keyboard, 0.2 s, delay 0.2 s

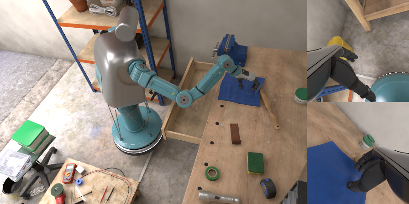R 346 1027 895, 11 99 -3, 95 -12 -29, 39, tips 15 17 125, 21 71 125, 4 72 125. L -209 1424 1231, -26 96 -11, -88 -29 -38, 96, tips 15 12 123, 21 -106 124, 4 -106 125. Camera 1960, -13 76 64, 98 17 0

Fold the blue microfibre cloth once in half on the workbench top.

R> d4 f5 s3 x4 thumb -1 1 0
